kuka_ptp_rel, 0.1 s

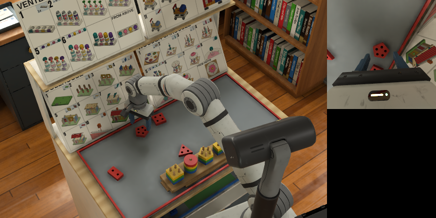R joints -21 46 79 0 56 -107, 657 232 902, 0 0 -100, 79 61 0, 68. Torso joints 480. Base. Camera -503 559 2299, 63 -24 -74, -38 -92 -3

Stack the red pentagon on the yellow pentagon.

PTP_REL {A1 -0.04, A2 1.08, A3 0.29, A4 0.01, A5 -1.33, A6 0.04}
